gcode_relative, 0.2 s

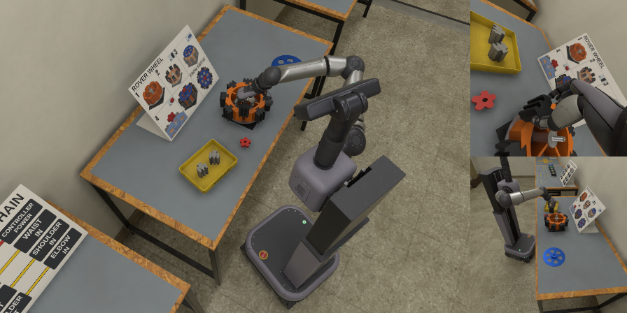R 475 -21 960, 0 0 -100, 68 73 1, 25, tips 13 13 105, 12 63 105, 5 38 52, -8 36 47. Base. Camera -202 561 2104, 39 -31 -87, -61 -79 1

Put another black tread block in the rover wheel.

G91 G1 X-0.1 Y0.1 Z-5.5 A0.0 B0.0 C0.0 S9.5
